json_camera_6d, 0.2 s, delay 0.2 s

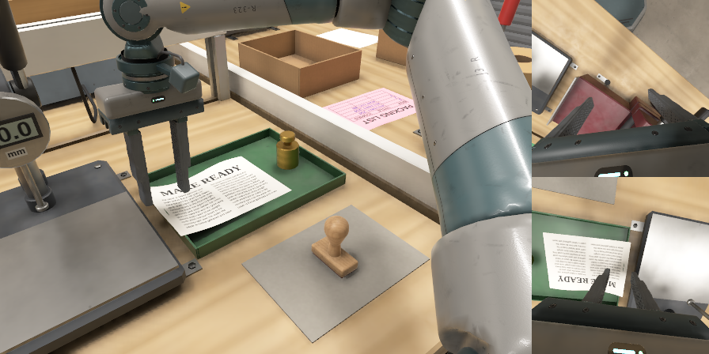R -153 18 602, -1 84 54, -81 31 -50, 49. L -459 127 134, 4 82 57, -17 57 -81, 128. Camera 409, -3 -82 -57
{"right": {"position": [-0.153, 0.018, 0.602], "rotation": [0.590, 0.443, -0.675, -0.807, 0.309, -0.503], "gripper": 0.049}, "left": {"position": [-0.459, 0.127, 0.134], "rotation": [0.985, 0.065, -0.159, -0.168, 0.566, -0.807], "gripper": 0.128}}

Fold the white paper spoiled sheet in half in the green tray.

{"right": {"position": [-0.153, 0.025, 0.606], "rotation": [0.590, 0.445, -0.674, -0.807, 0.305, -0.505], "gripper": 0.049}, "left": {"position": [-0.459, 0.127, 0.134], "rotation": [0.985, 0.065, -0.160, -0.168, 0.566, -0.807], "gripper": 0.128}}
